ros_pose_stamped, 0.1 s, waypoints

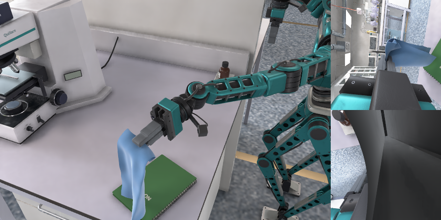R 279 55 209, 0 0 -100, 0 -100 0, 94. L 500 876 224, 38 91 -19, -8 -17 -98, 7. Camera 242 1327 716, 31 -73 -60, -92 -39 -1
right_pose: {position: {x: 0.2789, y: 0.0549, z: 0.2089}, orientation: {x: -1.000, y: 0.000, z: 0.000, w: 0.000}}
right_gripper: {position: 0.0940}
left_pose: {position: {x: 0.5005, y: 0.8757, z: 0.2239}, orientation: {x: -0.755, y: 0.155, z: -0.121, w: 0.626}}
left_gripper: {position: 0.0070}

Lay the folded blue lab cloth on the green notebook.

right_pose: {position: {x: 0.2786, y: 0.0547, z: 0.2090}, orientation: {x: -1.000, y: 0.000, z: 0.000, w: 0.000}}
left_pose: {position: {x: 0.4885, y: 0.8271, z: 0.1739}, orientation: {x: -0.835, y: 0.164, z: -0.103, w: 0.515}}
left_gripper: {position: 0.0045}
